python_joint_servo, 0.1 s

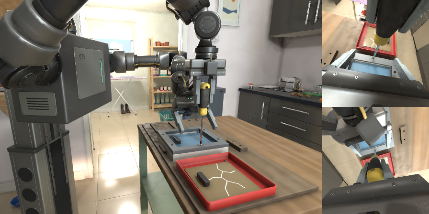R joints 131 6 -125 93 -59 39 -115, 535 -93 1106, 0 0 -100, 94 34 0, 32. L joints 92 20 -100 112 -31 -20 105, 524 -75 1008, 32 -72 -61, -91 -40 0, 110. Torso joints 731. Base. Camera 474 -670 1216, -12 97 -23, 99 12 0
right.servo_j([2.281, 0.109, -2.180, 1.624, -1.023, 0.674, -2.010])
right.gripper.move(0.032)
left.servo_j([1.613, 0.355, -1.753, 1.951, -0.532, -0.355, 1.828])
left.gripper.move(0.110)
torso.move(0.731)
base.move(0.000, 0.000, 0.000)

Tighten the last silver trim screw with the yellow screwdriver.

right.servo_j([2.228, 0.136, -2.092, 1.608, -1.127, 0.636, -1.502])
right.gripper.move(0.000)
left.servo_j([1.612, 0.356, -1.753, 1.949, -0.532, -0.353, 1.827])
